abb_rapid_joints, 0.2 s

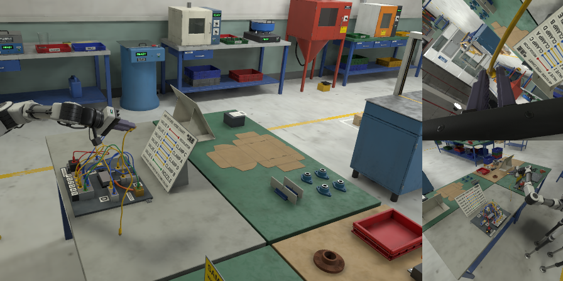R joints -54 104 72 106 -47 -77 55, 891 42 463, 89 22 -41, -46 47 -75, 12. Torso joints 685. Base. Camera 686 -1203 1003, 36 83 -43, 93 -37 5
MoveAbsJ [-54.3,103.9,72.0,105.7,-47.4,-77.4,55.4], vmax, fine, tool0;
g_MoveTo 12.4;
Set_torso [685.2];
Set_base [0.0,0.0,0.0];

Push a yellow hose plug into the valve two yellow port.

MoveAbsJ [-54.4,103.9,72.0,105.7,-47.5,-77.4,55.4], vmax, fine, tool0;
g_MoveTo 0.5;
Set_base [0.1,0.0,0.0];
